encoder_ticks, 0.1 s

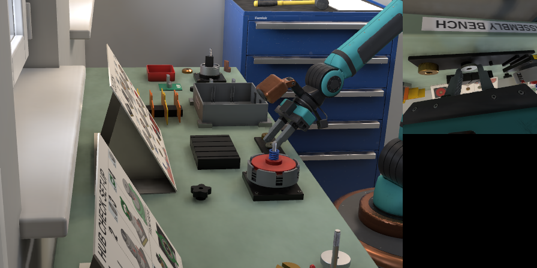R joints -33 -16 141 0 10 0, 492 279 31, 59 39 -71, -54 84 0, 34. Base. Camera 531 2014 676, 8 -94 -34, -99 -10 3
1674,1863,3651,2049,2163,2048,34,0,0,2048

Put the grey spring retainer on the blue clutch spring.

1673,1864,3651,2046,2163,2052,24,0,0,2048
